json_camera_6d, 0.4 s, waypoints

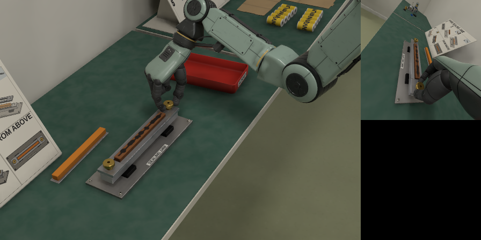R -32 -46 1401, 4 79 61, -84 36 -41, 10, tips 20 35 148, 21 76 150, 8 54 76, -14 51 67. Camera 1737, -4 -79 -61
{"arm": {"position": [-0.032, -0.046, 1.401], "rotation": [0.541, 0.497, -0.679, -0.840, 0.355, -0.409], "gripper": 0.010, "thumb": [0.020, 0.035, 0.148], "index": [0.021, 0.076, 0.150], "middle": [0.008, 0.054, 0.076], "ring": [-0.014, 0.051, 0.067]}}

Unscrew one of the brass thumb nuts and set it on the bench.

{"arm": {"position": [-0.032, -0.046, 1.401], "rotation": [0.541, 0.497, -0.678, -0.840, 0.355, -0.409], "gripper": 0.000, "thumb": [0.019, 0.050, 0.144], "index": [0.023, 0.062, 0.146], "middle": [0.008, 0.054, 0.076], "ring": [-0.014, 0.051, 0.067]}}
